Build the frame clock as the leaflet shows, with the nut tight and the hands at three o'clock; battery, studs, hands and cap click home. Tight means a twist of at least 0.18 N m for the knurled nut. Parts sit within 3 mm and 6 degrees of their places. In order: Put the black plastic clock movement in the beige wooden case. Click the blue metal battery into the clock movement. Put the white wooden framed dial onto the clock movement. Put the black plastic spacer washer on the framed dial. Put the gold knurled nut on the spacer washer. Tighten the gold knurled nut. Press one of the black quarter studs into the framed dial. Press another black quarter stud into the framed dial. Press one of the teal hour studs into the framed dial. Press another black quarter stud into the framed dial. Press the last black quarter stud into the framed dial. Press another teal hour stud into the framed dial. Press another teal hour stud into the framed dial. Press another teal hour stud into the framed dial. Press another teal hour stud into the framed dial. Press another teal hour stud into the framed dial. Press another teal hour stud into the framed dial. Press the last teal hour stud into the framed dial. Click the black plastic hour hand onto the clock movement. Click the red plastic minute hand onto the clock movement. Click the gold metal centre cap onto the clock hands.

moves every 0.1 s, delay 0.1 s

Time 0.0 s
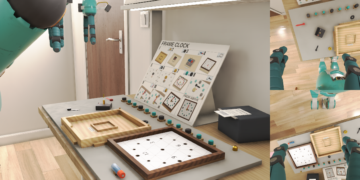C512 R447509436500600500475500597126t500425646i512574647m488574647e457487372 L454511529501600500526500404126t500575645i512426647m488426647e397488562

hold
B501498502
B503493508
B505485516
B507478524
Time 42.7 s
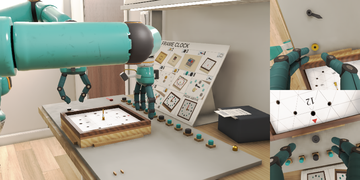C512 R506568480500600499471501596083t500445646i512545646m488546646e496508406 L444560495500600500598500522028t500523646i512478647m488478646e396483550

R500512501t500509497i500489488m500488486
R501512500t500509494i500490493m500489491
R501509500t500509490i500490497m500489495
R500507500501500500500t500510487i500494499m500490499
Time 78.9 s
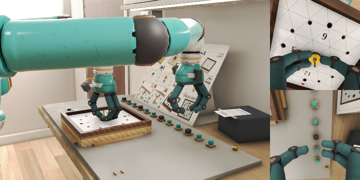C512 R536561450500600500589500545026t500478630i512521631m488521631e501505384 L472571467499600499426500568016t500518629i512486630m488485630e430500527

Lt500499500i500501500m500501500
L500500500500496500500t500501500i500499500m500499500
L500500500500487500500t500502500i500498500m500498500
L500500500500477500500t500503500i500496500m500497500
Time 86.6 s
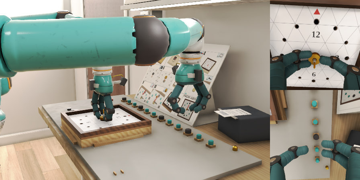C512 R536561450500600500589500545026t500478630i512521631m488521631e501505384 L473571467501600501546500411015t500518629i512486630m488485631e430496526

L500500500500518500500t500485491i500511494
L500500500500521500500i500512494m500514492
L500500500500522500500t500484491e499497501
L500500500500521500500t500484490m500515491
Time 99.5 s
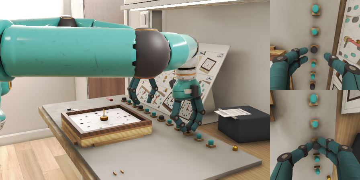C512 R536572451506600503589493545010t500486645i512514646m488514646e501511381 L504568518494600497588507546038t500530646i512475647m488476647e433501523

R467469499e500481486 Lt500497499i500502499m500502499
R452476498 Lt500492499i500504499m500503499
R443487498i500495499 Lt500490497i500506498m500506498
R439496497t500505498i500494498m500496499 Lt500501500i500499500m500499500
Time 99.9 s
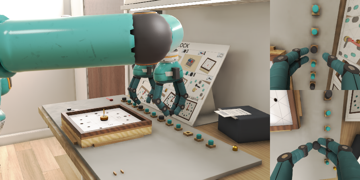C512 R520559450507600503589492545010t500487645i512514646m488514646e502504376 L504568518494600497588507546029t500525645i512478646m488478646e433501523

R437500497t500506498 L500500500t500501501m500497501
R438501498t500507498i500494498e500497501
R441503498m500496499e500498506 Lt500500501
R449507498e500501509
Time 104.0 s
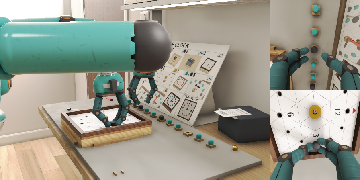C512 R480567449506600503589493545009t500487645i512514646m488513646e502507377 L504568518494600497588507546030t500524646i512477646m488477646e433501523

hold
hold
hold
R501501500
R501502500
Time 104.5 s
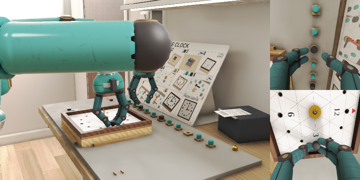C512 R480567449506600503589493545010t500487645i512514646m488513646e502507377 L504568518494600497588506546030t500524646i512477646m488477646e433501523

R501503501
R500504501
R500500500
Ri500494498m500497499
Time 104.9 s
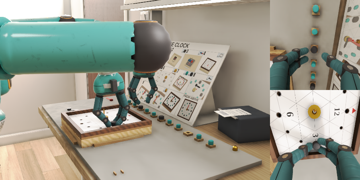C512 R481567449506600503589493545009t500487645i512514646m488513646e502508377 L504568518494600497588506546030t500524646i512477646m488477646e433501523

Rt500505498
hold
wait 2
R500499500i500495498m500498499
R500498500
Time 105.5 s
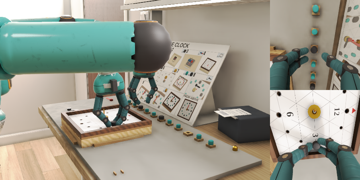C512 R481567449506600503589493545009t500487645i512514646m488513646e502507377 L504568518494600497588507546030t500524646i512477646m488477646e433501523

hold
hold
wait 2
R500502501
R500504501
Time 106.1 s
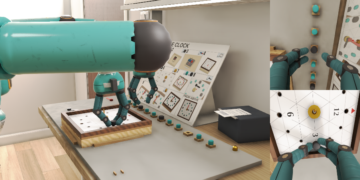C512 R481567449506600503589493545009t500487645i512514646m488513646e502507377 L504568518494600497588506546030t500524646i512477646m488477646e433501523

R500505501
R500500500i500494498m500497499
Rt500505498m500496499
hold
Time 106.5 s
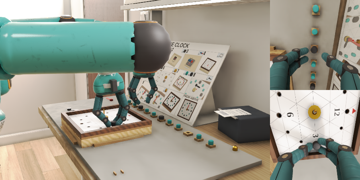C512 R480567449506600503589493545009t500487645i512514646m488514646e502508378 L504568518494600497588506546030t500524646i512477646m488477646e433501523

hold
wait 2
R500499500t500504499i500495499m500498500
R500498500
hold
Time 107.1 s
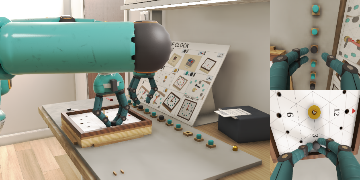C512 R481567450506600503589493545010t500487645i512514646m488513646e502508378 L504568518494600497588507546030t500524646i512477646m488477646e433501523

Rm500497499
hold
hold
R501500500
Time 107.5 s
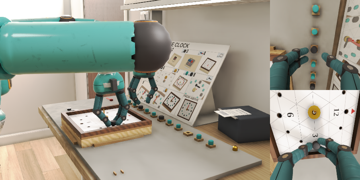C512 R481567450506600503589493545010t500487645i512514647m488513646e502507377 L504568518494600497588506546030t500524646i512477646m488477646e433501523

R501502501
R501504501
R500504500
R500500500t500505498i500494498
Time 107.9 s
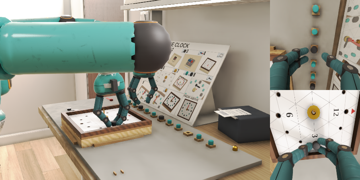C512 R481567450506600503589493545009t500487645i512514647m488513646e502508378 L504568518494600497588506546030t500524646i512477646m488477646e433501523

hold
hold
hold
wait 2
R501499500i500495498
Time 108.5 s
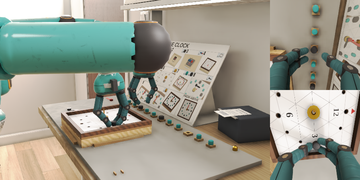C512 R481567450506600503589493545009t500487645i512514647m488513646e502508378 L504568518494600497588507546030t500524646i512477646m488477646e433501523

R501498500
R500498500
hold
hold
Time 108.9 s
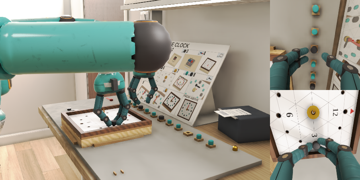C512 R481567450506600503589493545009t500487645i512514646m488513646e502507378 L504568518494600497588506546030t500524646i512477646m488477646e433501523

hold
R500501500
R499502499
R499504499
R500505500
R500500500
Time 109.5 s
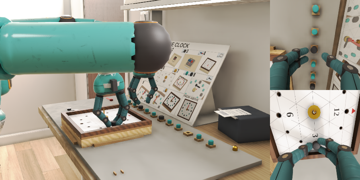C512 R481567449506600503589493545009t500487645i512514646m488513646e502508377 L504568518494600497588506546030t500524646i512477646m488477646e433501523

Rt500505498i500494498m500497499
Rt500506498
hold
hold
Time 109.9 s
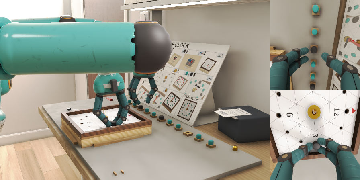C512 R481567449506600503589493545009t500487645i512514646m488513646e502508377 L504568518494600497588507546030t500524646i512477646m488477646e433501523

hold
Rt500504498i500495498
R500501500
hold
R500502500
hold
R500502500t500505498
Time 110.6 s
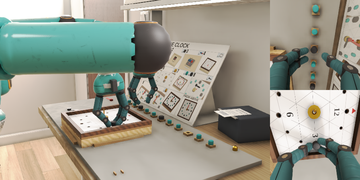C512 R481567449506600503589493545009t500487644i512514646m488513646e502508377 L504568518494600497588506546030t500524646i512477646m488477646e433501523

Rt500506498i500494498m500496498
Rt500507498i500493498
R500501500
hold
R500500500
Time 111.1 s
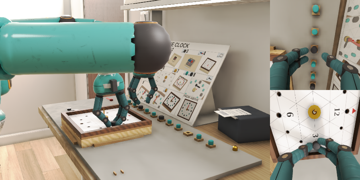C512 R481567449506600503589493545009t500487645i512514646m488513646e502508377 L504568518494600497588506546030t500524646i512477646m488477646e433501523

R500499500
R500499501
R500499502
R501498501
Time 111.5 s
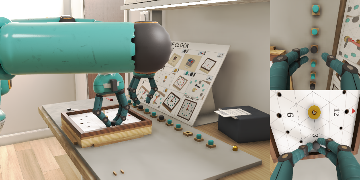C512 R481567450506600503589493545009t500487645i512514646m488513646e502508378 L504568518494600497588507546030t500524646i512477646m488477646e433501523

R501499500t500505498i500494498m500497499
R501501500t500504498i500495498m500498499
R500503500
R500503500
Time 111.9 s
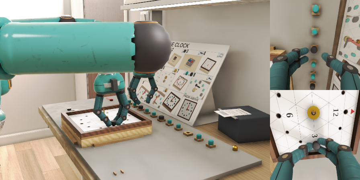C512 R481567450506600503589493545009t500487645i512514646m488513646e502508378 L504568518494600497588506546030t500524646i512477646m488477646e433501523

R500502500
R500503500t500505498m500497499
Rt500506498i500494498
R501501499t500507498i500493498m500496499
R501500498
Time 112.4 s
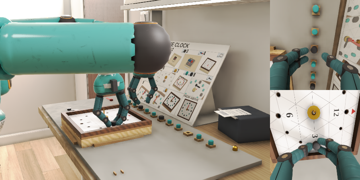C512 R481567450506600503589493545009t500487644i512514646m488513646e502508378 L504568518494600497588506546030t500524646i512477646m488477646e433501523

R501501498
R500500498t500504499i500495498m500498500
R499499498i500494498
R499500499m500497499
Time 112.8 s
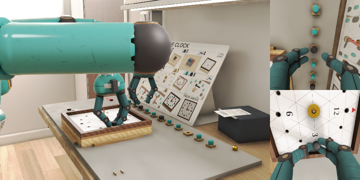C512 R481567449506600503589493545009t500487645i512514647m488513646e502508377 L504568518494600497588507546030t500524646i512477646m488477646e433501523

R500502501i500495498
hold
R500503501t500505498i500494498
Rt500506498m500497499
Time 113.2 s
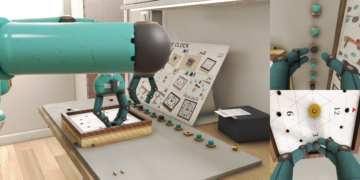C512 R481567449506600503589493545009t500487645i512514646m488513646e502508377 L504568518494600497588506546030t500524646i512477646m488477646e433501523

R499501501t500507497i500493497m500496498
hold
R500501500
Rm500496499
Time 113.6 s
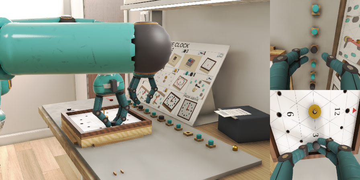C512 R480567449506600503589493545009t500487645i512514646m488513646e502508377 L504568518494600497588507546030t500524646i512477646m488477646e433501523

R501502499
hold
R500503500
R500502500
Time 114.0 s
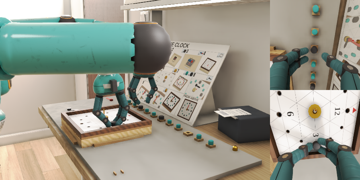C512 R481567449506600503589493545009t500488645i512514646m488513646e502508377 L504568518494600497588506546030t500524646i512477646m488477646e433501523

R500501500
R499501501
R499500502
R499499502
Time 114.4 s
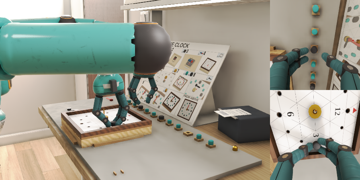C512 R480567449506600503589493545009t500488644i512514646m488513646e502508377 L504568518494600497588507546030t500524646i512477646m488477646e433501523

R499499502
R500499502
R501498502
R501499501t500505499m500496499
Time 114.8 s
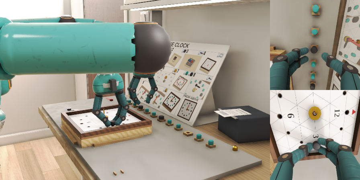C512 R480567450506600503589493545009t500487645i512514646m488513646e502508378 L504568518494600497588507546030t500524646i512477646m488477646e433501523

R501501500t500503499i500494498m500497499
R501503500
Rt500504498i500495498m500498499
R500503500t500505498
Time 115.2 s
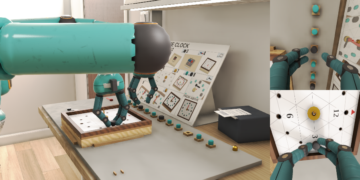C512 R480567450506600503589493545009t500486645i512513646m488513646e502508378 L504568518494600497588506546030t500524646i512477646m488477646e433501523

hold
R500502499
R500501499t500506498i500494498m500496499
R502500499t500507498i500493498
hold
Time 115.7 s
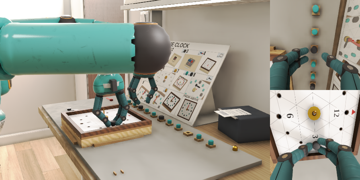C512 R480567450506600503589493545009t500487645i512514646m488513646e502508378 L504568518494600497588507546030t500524646i512477646m488477646e433501523

Rt500505498i500494498m500497499
R501499500
Rt500504498i500495498m500498499
R501501500
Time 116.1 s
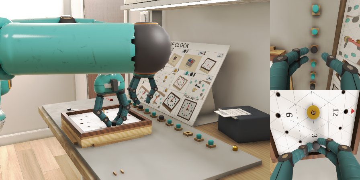C512 R481567450506600503589493545009t500487645i512514646m488513646e502508378 L504568518494600497588507546030t500524646i512477646m488477646e433501523

R501502500
R500503500
hold
Rm500497499
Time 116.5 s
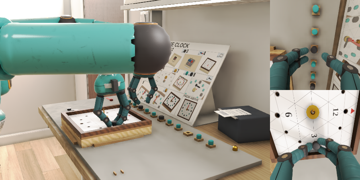C512 R481567450506600503589493545009t500487645i512514646m488513646e502508378 L504568518494600497588506546030t500524646i512477646m488477646e433501523

R500502500t500506498i500494498m500496499
R500501499i500493498
R501500498
Rt500507498
R499499499t500504499i500495499m500498500
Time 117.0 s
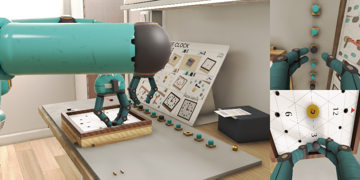C512 R481567449506600503589493545009t500487645i512513646m488513646e502508377 L504568518494600497588507546030t500524646i512477646m488477646e433501523

R499500499m500498499
R500501499i500495498
R500502500
R500503500
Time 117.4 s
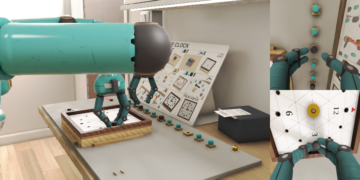C512 R481567449506600503589493545009t500487645i512513647m488513646e502508377 L504568518494600497588506546030t500524646i512477646m488477646e433501523

Rt500505498m500497499
R501502500t500506498i500494498m500496499
R500501500i500493497
R500500499
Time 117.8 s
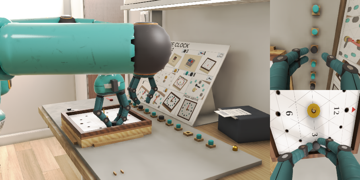C512 R481567449506600503589493545009t500487645i512514646m488513646e502508377 L504568518494600497588506546030t500524646i512477646m488477646e433501523

Rt500507497
R499499499t500505498i500494498m500497499
R498500499t500504498i500495498m500498499
R499501500
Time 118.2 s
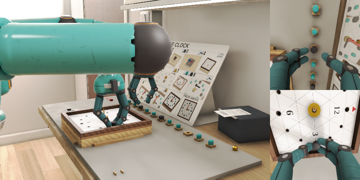C512 R481567449506600503589493545009t500487645i512513646m488513646e502508377 L504568518494600497588507546030t500524646i512477646m488477646e433501523

R500502500
R500502500i500496499
R500503501
R501502501t500505498i500495498m500497499
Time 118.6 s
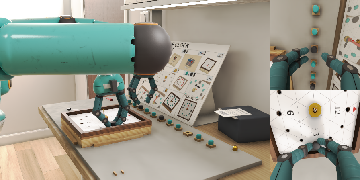C512 R481567449506600503589493545009t500487645i512513646m488513646e502508377 L504568518494600497588506546030t500524646i512477646m488477646e433501523

R501501500t500506499i500494498
R499500500t500507498i500493498m500496499
hold
R499500501i500493497
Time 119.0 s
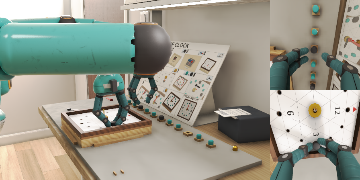C512 R480567449506600503589493545009t500487645i512514646m488513646e502508377 L504568518494600497588507546030t500524646i512477646m488477646e433501523

R499499501m500495498
R499500500
R499501500t500504498i500495498m500498499
R500502500
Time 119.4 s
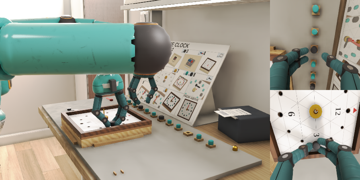C512 R480567449506600503589493545009t500487645i512513646m488513646e502508377 L504568518494600497588507546030t500524646i512477646m488477646e433501523

R500503500
Rm500497499
R501502500t500505499i500494498m500496499
R501501500i500493498
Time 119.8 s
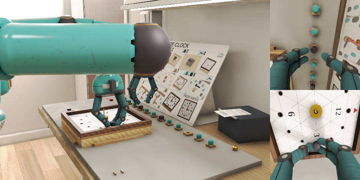C512 R480567449506600503589493545009t500487644i512514646m488513646e502509377 L504568518494600497588506546030t500524646i512477646m488477646e433501523

R500500501t500506498m500495498
hold
R500500501
R500499502m500496499
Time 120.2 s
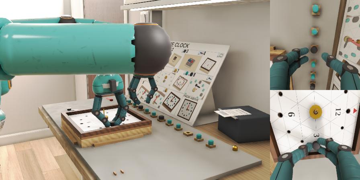C512 R480567449506600503589493545009t500487645i512513646m488512646e502509377 L504568518494600497588507546030t500524646i512477646m488477646e433501523

R500500502
R500501501
R500502500
R500503500
hold
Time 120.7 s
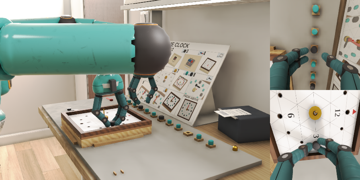C512 R480567450506600503589493545009t500487645i512513646m488513646e502509378 L504568518494600497588506546030t500524646i512477646m488477646e433501523

R500502499
R500501499
R500500501
hold
R501499500
R502499500
